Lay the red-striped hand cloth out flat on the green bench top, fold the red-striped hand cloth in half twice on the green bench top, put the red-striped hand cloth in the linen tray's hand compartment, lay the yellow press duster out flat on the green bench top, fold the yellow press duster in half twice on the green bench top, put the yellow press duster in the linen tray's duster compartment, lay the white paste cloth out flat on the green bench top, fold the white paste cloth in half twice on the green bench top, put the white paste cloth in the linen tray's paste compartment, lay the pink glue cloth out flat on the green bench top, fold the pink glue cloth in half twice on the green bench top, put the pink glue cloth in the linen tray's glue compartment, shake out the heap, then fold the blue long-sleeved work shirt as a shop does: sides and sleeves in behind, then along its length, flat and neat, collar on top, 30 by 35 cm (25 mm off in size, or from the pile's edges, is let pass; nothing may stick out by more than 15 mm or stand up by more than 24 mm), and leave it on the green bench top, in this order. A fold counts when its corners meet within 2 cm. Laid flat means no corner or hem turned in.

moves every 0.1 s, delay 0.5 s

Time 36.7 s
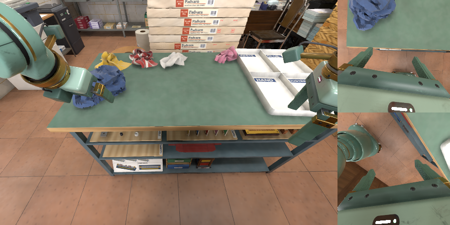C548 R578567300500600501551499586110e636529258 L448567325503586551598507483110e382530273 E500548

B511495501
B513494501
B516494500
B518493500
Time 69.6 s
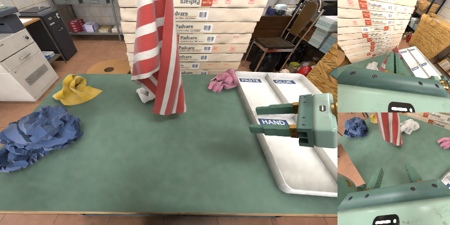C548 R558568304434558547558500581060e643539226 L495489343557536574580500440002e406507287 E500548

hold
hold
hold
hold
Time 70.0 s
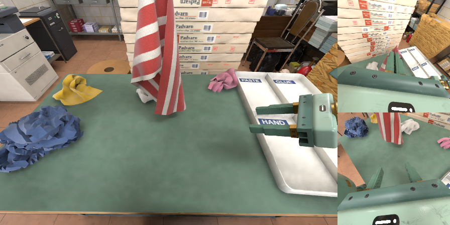C548 R558568304434558547558500581060e643539226 L495489343557536574580500440002e406507287 E500548

hold
R496500504500502500491 L498499501500497500500
R493501510500503500492 L497498503500494500500
R491503512500504500500 L496498504500493500500
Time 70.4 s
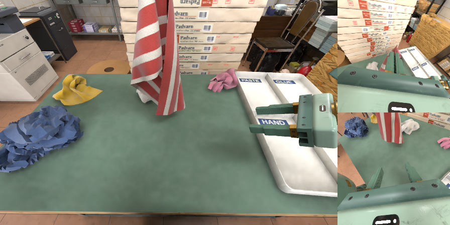C548 R558568304434558547558500581060e643539226 L495489343557536574580500440002e406507287 E500548

R491503512500504500500 L496498505500493500500
R491503511499504499500 L495497504500493501500
R491503511499504499503 L495497504499493501500
R491503511500504499500 L495498504499493500500
R491503511500504500500 L496498504500493500500
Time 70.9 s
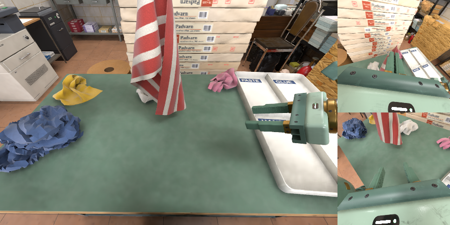C548 R556569308436559550561500579052e643539231 L494489344552536578583499445002e407505286 E500548

R491502510500504500500 L495498504500493500500
R491502510500504499500e496498519 L495498504500493500500
R492502511500504499500 L496498503500493500500
R492502511500504500504 L496498503500493501500
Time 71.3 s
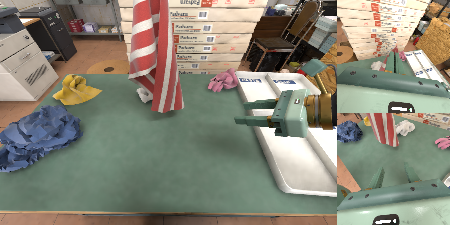C548 R552571312439560552565501576055e643540238 L492488346544537582588500452002e408503286 E500548

R492502511500505500500 L496499504500493501500
R491501512500505499500 L495498505500493500500
R490502511500504499500 L495498505500493500500
R490503510500504500500 L496498504500493500500
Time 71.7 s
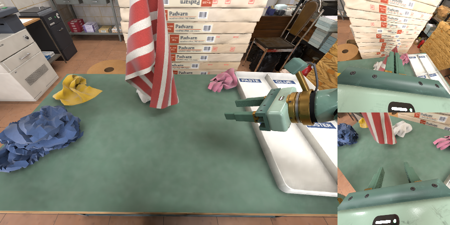C548 R548572317443560555569500572055e641541246 L490488348536537586592499462002e410500285 E500548

R489503507500504500500 L496497503500493500500
R488503504499504500503 L495497502500493500500
R486503502499505499500 L495498502500493500500
R486503501500505499494 L495498502499493500500
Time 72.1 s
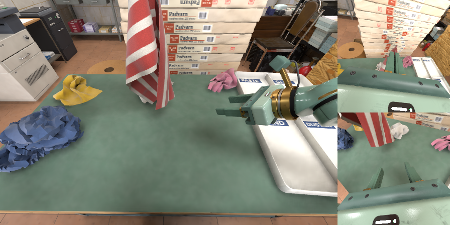C548 R545573323447561559574500567059e638541255 L488488350527537589596500471002e412498285 E500548

R486502502500505500500 L495498502499493501500
R487502502500505500500 L496498502500493500500
R487502501500505500500 L496498502500492500500
R487502500499504499500 L495498502500492500500
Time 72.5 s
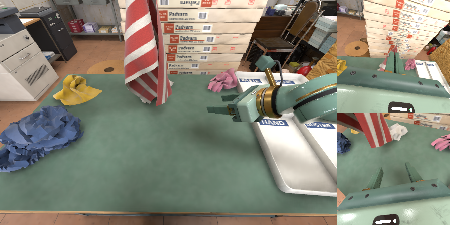C548 R539575326451562562579500562062e634542265 L486487352517538591598500482002e416494284 E500548

R487502500499504499500e485497519 L495498502500493500500
R486502501500505500496 L495498503500493500500
R486502502500505500500 L495498502500493500500
R486502501499504500500 L495498502500493500500
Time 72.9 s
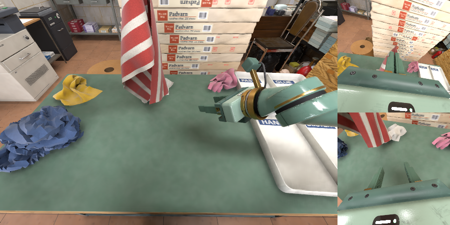C548 R534576327455562565582500557056e630543271 L484486353508539592600500491002e418492284 E500548

R486502501500504499500 L496498502500493500500
R486503501500505499500 L496498502500493500500
R486503502499505500500 L495498501500493501500
R486502501499505500503 L495498501500493500500
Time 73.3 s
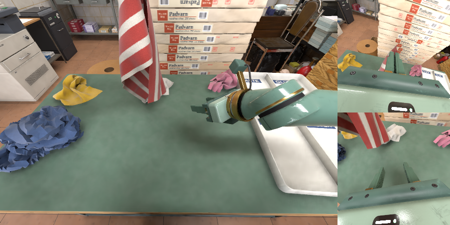C548 R528577327460563567586500551052e623543279 L482486354498539592600500502002e421490283 E500548

R487501500500504500500 L496498501500493500500
R488500499500504500495 L497499501500493500500
R489500498500504500500 L498499500500493500500
R490500498500503499500 L498499500500494500500
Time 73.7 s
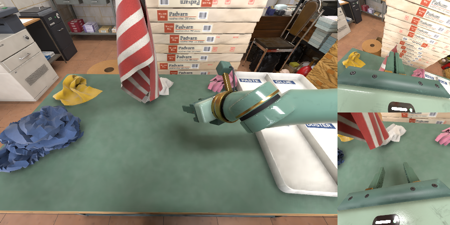C548 R522579328465564569589500545052e616544287 L480485355489539591599500512002e425488282 E500548

R490501498499503499505 L497498500499494500500
R489502498499504500500 L497498501500494500500
R489502499500504500500 L498498500500494500500
R489501499500503500500 L497499500500494500500
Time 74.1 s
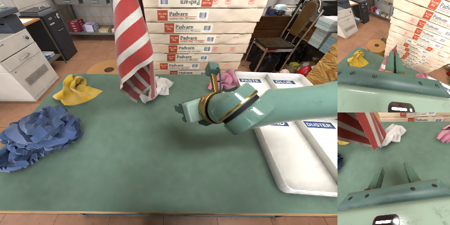C548 R517579328470564571592500539055e608544293 L479485356480539590598500522002e428486282 E500548

R489501498499503500500 L497498500500494500500
R489501498499504500500 L498499500500494500500
R489501499500504500500 L497499500500494500500
R488501498500504500500 L497499500500494500500
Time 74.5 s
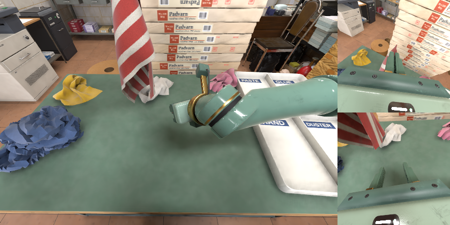C548 R512580328474565572594500534050e600544297 L478484356472540587595500530002e432484281 E500548

R488501498500503500500 L498498499500494500500
R489500498499503500500 L498498499500494500500
R490500499499504500500 L498498499500494500500
R489500499500504500500 L497498500500494500500
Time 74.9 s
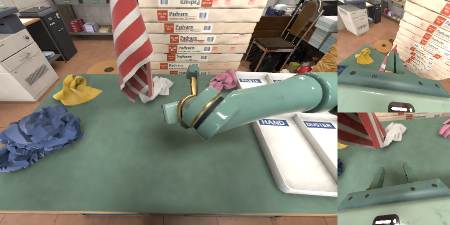C548 R507581328478565572596500529050e593544300 L477484356465540584592500539002e436483280 E500548

R488501498500503499500 L497499500500494500500
R490502498500503499500 L498499499500494500500
R494501499500502500500 L499499499500496500500
R498500499
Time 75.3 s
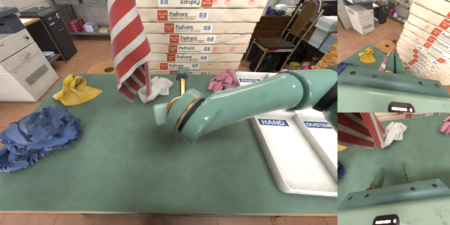C548 R503581327482566573597500524050e585543303 L476484356458541581589500546002e440482280 E500548

hold
hold
hold
hold
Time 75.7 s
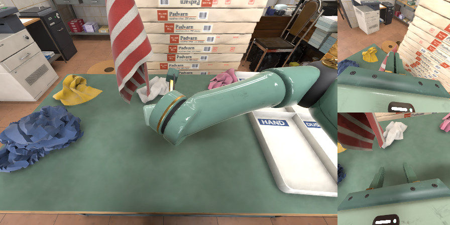C548 R498582327486566574598500519050e577542304 L475483356451541577584500554002e445482280 E500548

hold
hold
hold
hold
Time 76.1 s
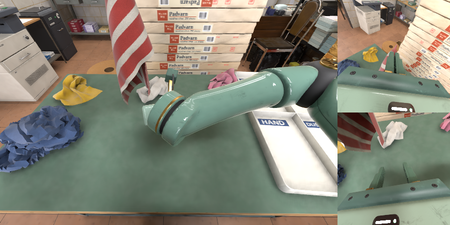C548 R498582327486566574598500519050e577542304 L475483356451541577584500554002e445482280 E500548

hold
hold
hold
hold
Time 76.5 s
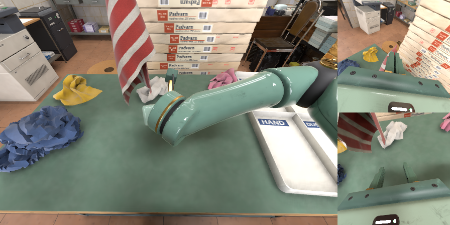C548 R498582327486566574598500519050e577542304 L475483356451541577584500554002e445482280 E500548

hold
hold
hold
hold
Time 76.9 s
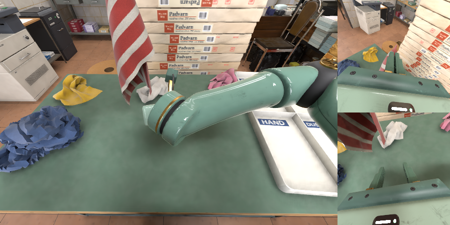C548 R498582327486566574598500519050e577542304 L475483356451541577584500554002e445482280 E500548

hold
hold
hold
hold
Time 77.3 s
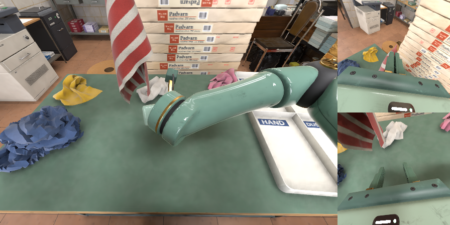C548 R498582327486566574598500519050e577542304 L475483356451541577584500554002e445482280 E500548

hold
hold
hold
hold
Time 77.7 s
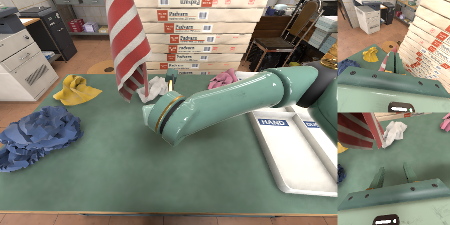C548 R498582327486566574598500519050e577542304 L475483356451541577584500554002e445482280 E500548

hold
hold
hold
hold
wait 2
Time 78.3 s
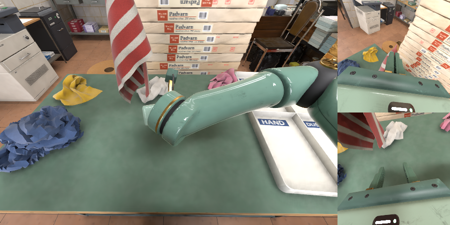C548 R498582327486566574598500519050e577542304 L475483356451541577584500554002e445482280 E500548

hold
hold
hold
hold
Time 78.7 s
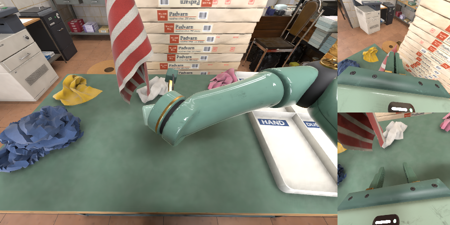C548 R498582327486566574598500519050e577542304 L475483356451541577584500554002e445482280 E500548

hold
hold
hold
hold
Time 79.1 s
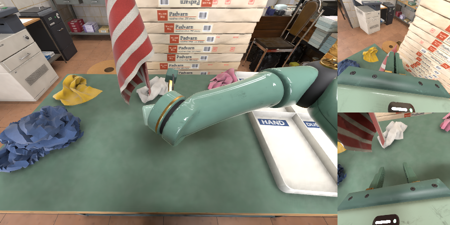C548 R498582327486566574598500519050e577542304 L475483356451541577584500554002e445482280 E500548

hold
hold
hold
hold
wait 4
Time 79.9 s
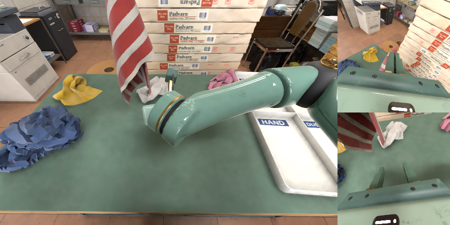C548 R498582327486566574598500519050e577542304 L475483356451541577584500554002e445482280 E500548

hold
R494499508501500500500
R488498516503500501500
R485498520504500501500
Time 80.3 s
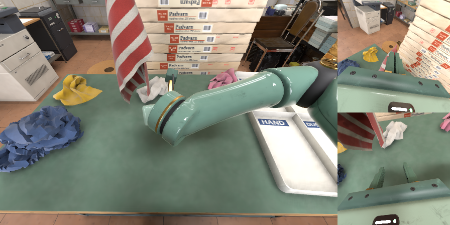C548 R498582327486566574598500519050e577542304 L475483356451541577584500554002e445482280 E500548

R485499520504500501500e489502501
R486498519505500501500
R486496519505500501500
R487496519504500501500
